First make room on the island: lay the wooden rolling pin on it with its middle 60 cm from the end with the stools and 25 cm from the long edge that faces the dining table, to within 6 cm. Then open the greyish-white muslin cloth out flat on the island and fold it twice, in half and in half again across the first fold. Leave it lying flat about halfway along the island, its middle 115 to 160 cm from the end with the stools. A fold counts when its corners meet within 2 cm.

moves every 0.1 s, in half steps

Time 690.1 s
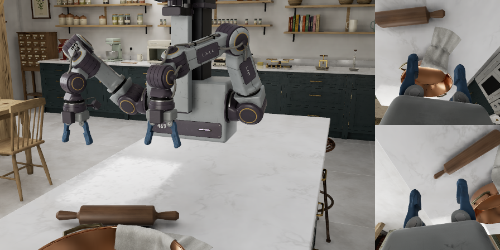C514 R414589553500600500593500464072e406520608 L483580516500600500593500464072e533510556

L500500500500500500460
R504502499500494500500 L501502502500504500460
R509506496500486500500 L501506504500512500460
R516512492500474500500 L504512505500520500463
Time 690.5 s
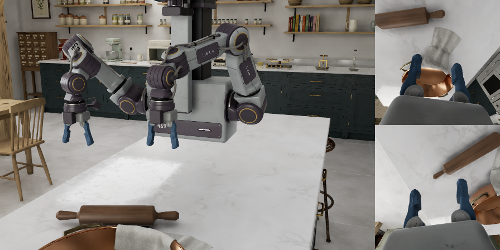C514 R415590553500600500595500468072e406520608 L483581516500600500592500461055e533510556

R522516489500466500500 L505518507500528500500
R525520488500460500500 L505520507500534500500
R527522487500456500500 L506522509500536500500
R529522486500454500500 L506522509500538500500
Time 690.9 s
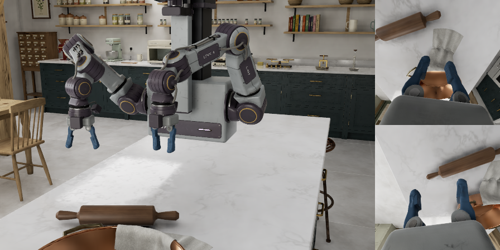C514 R419593551499600500600501490072e407520605 L484584517500600500583500444030e533510556

R529522486499454498500 L507522508500538500500
R529522486499454498500 L506522509500538500500
R529522486499454498500 L506522509500538500500
R529522486500452500500 L506522509500538500500
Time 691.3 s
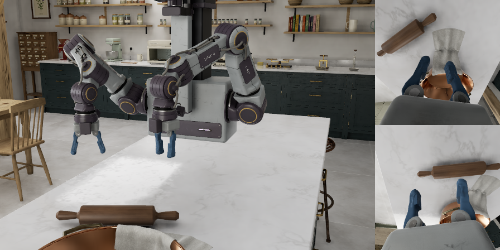C514 R424597549500600500599500517072e408520602 L485588519500600500569500427030e533510557

R529522486500452500500 L507522508500538500500
R529522486500454500500 L507522508500538500500
R527522487500454500500 L506520509500538500500
R527522487500454500500 L506520509500538500500
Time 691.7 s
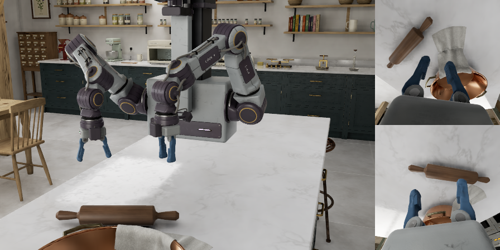C514 R429600546500600500590500543072e411520597 L486592520500600500551500414030e532510558

R525520488499454498500 L506520509500538500500
R525522488499454498500e506508478 L505520507500538500500
R523522489499454498500 L505520507500538500500
R525524488498454501500 L505520507500538500500
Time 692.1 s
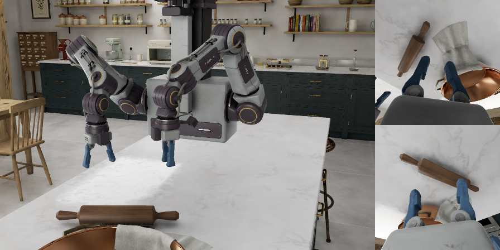C514 R433604544500600500576500565072e413521593 L487595521500600500531500405030e531510559

R527528487498454501500 L506522510500538500500
R528530485500452500500 L508524510500538500500
R529532486500452500500 L506526510501538502500
R528532485499454498500 L506526510500538500500e501502491
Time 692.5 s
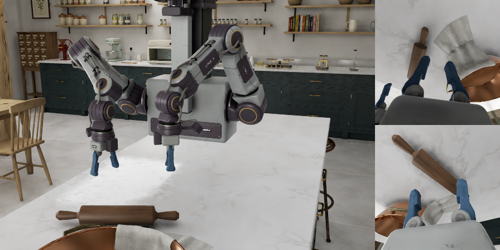C514 R437609542500600500555500583072e416522588 L488599523500600500509500400030e529511559

R527534487499454498500 L506524510500540500500
R525534488499454498500 L506522510500540500500
R523534489500454500500 L507522508500538500500
R523532489500454500500 L506522509500538500500e500504489
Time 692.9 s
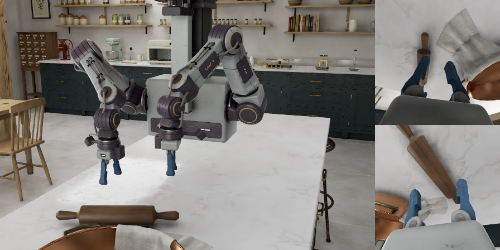C514 R442615540500600500531500595072e419524583 L489603525500600500487500401030e529511558

R523532489500454500500 L506522509500538500500e501506487
R522530489498458501500 L505520507500534500500
R520528490497462499500 L505518507500530500500
R515520494499472498500 L504514505500522500500
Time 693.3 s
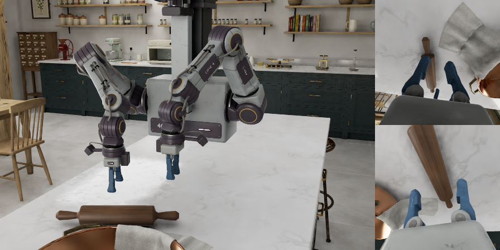C514 R445620538500600500508500600072e422526579 L490606526500600500468500405030e529512557

L501508504500514500500
R502504499500494500500
hold
R500500500
hold
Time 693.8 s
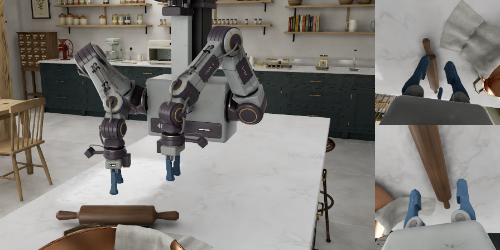C514 R446621538500600500503500600072e423526578 L490607526500600500464500407030e528512557

R502506499
R502528499
R504556499500498500500e497536471
R503580497e499554460
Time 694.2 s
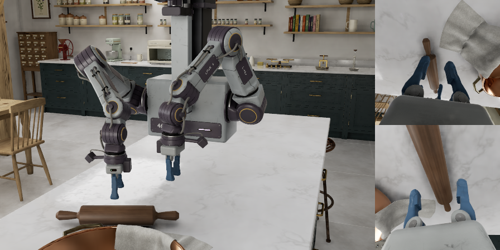C514 R446626538500600500503500600072e423529576 L490607526500600500464500407030e528512557

R504594499
R504592499
R502584499
R502568499
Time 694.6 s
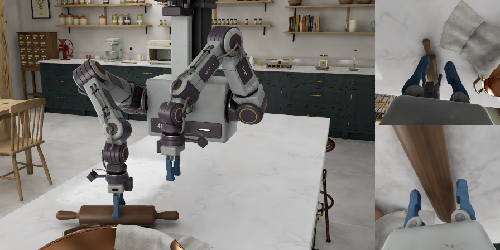C514 R447641537500600501502499600072e424539569 L490607526500600500464500407030e528512557

R500552500
R500532500
hold
hold
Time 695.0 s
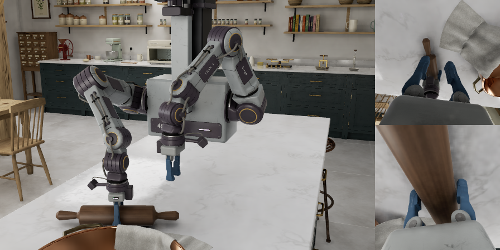C514 R447646537500600500502500600072e425544566 L490607526500600500464500407030e528512557

R500500500498500501460
R500500500500500500460
R500500500500500500460
R500500500500500500460
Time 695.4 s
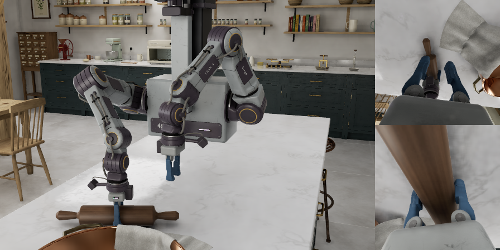C514 R447646538500600500502500600064e425544566 L490607526500600500464500407030e528512557

R499500498500500500490
R499500498500500500490
R499500498500500500490
hold
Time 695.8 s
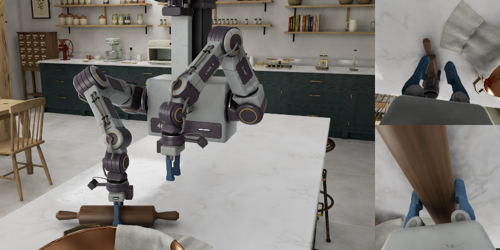C514 R447646537500600500502500600063e425544566 L490607526500600500464500407030e528512557

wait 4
R499478498
R498452501
R489424504
R474412515e474438549
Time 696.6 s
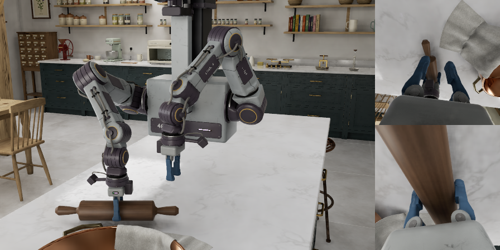C514 R446641538500600500502500600063e424539568 L490607526500600500464500407030e528512557

R444424528
R420446542
R403468553
R399480555
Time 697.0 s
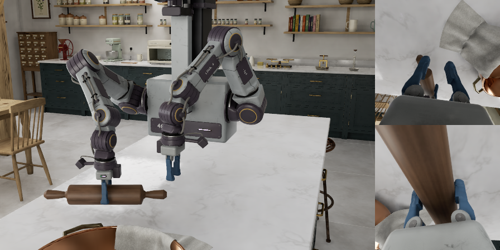C514 R435630543500600500502500600063e416531579 L490607526500600500464500407030e528512557

R406486552
R418490543
R445494530
hold
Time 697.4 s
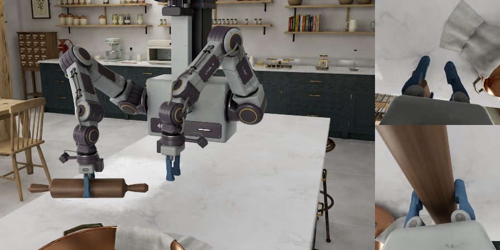C514 R421629551501600500502500600063e408529589 L490607526500600500464500407030e528512557

hold
hold
hold
hold
B497499498
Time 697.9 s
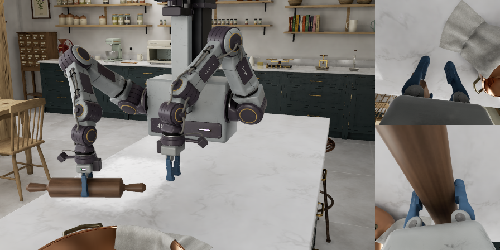C514 R420629552500600500502500600063e408529589 L490607526500600500464500407030e528512557

B493497493
B487494488
B481492483
B475490478
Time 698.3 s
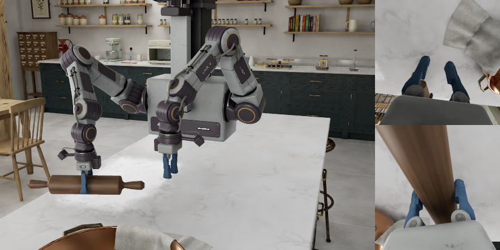C514 R418629559500600500505500600063e407529597 L487607531500600500461500408030e526512562

B469488473
B464486468
B459485463
B455483459
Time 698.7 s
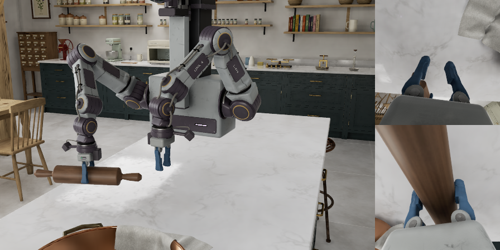C514 R414629582500600500514500599063e406529621 L480607549500600500453500412030e522512575

B451482456
B447480452
B442479449
B438477445
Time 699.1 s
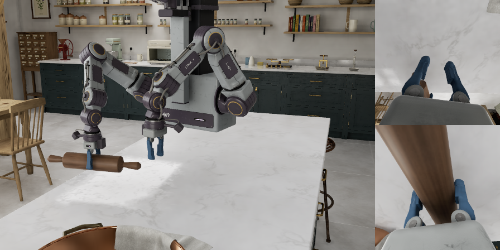C514 R412629618500600500527500596063e409529658 L473607576500600500442500419030e518512596

B435477443
B433476440
B431476438
B429475437
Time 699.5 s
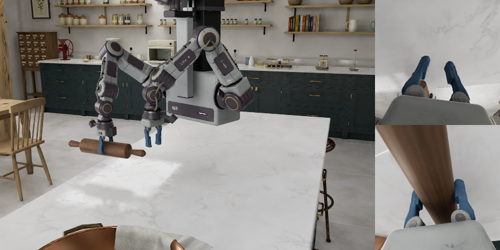C514 R416629663500600500543500590063e420529702 L469607611500600500429500430030e517512623

B428474436
B427474435
B426474434
B426474434
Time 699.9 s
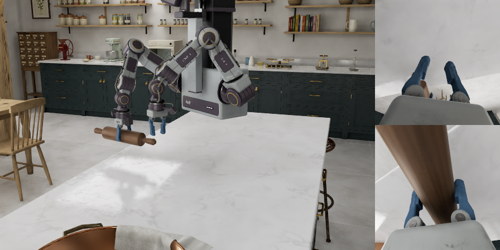C514 R429629710500600500559500581063e440529748 L471607649500600500417500444030e521512653

B427474435
B428475436
B429475437
B431475438
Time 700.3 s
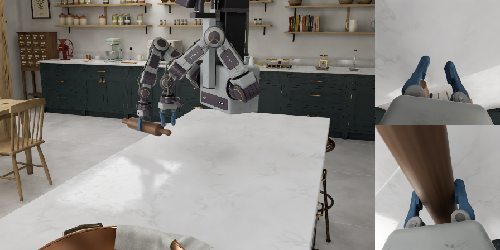C514 R451629754500600500573500568063e469529789 L481607687500600500408500461030e530512681

B433476440
B436477443
B439478446
B443479449
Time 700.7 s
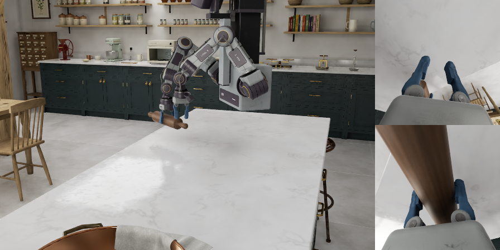C514 R477629789500600500583500555063e500529821 L496607718500600500403500476030e543512704

B447480453
B452482456
B456483460
B461485464
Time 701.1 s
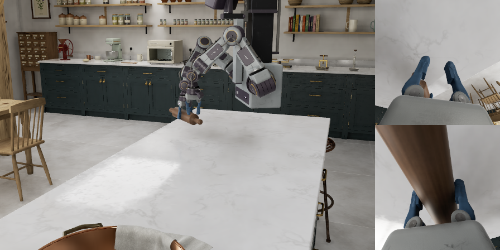C514 R501629813500600500590500544063e528529842 L510607740500600500401500489030e555512720

B465487469
B471489474
B476490479
B482492484
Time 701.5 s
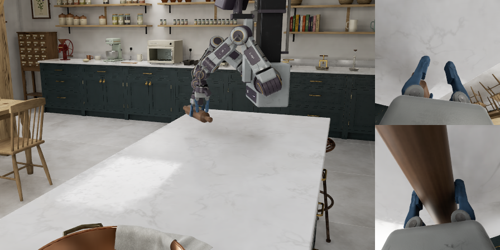C514 R517629826500600500593500537063e546529853 L520607753500600500400500497030e564512729

B488495489
B493498494
hold
hold
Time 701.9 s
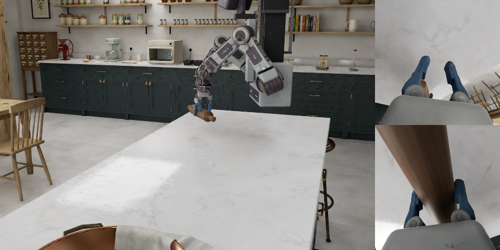C514 R522629830500600500594500535063e552529856 L523607756500600500400500499030e566512732

hold
hold
hold
R500518496
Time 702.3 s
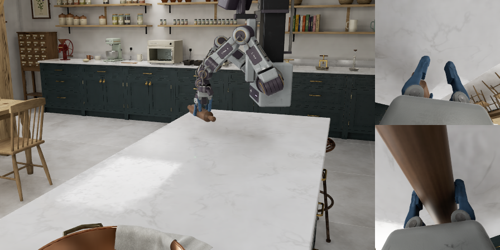C514 R521629830500600500594500535063e551529856 L523607756500600500400500499030e566512732

R502538493
R502558488
R502562488
R501558491
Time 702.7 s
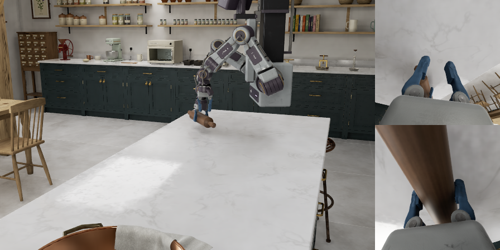C514 R522639828501600500594499535063e547534854 L523607756500600500400500499030e566512732

R500552494
R500540496
R499530498
R500518500
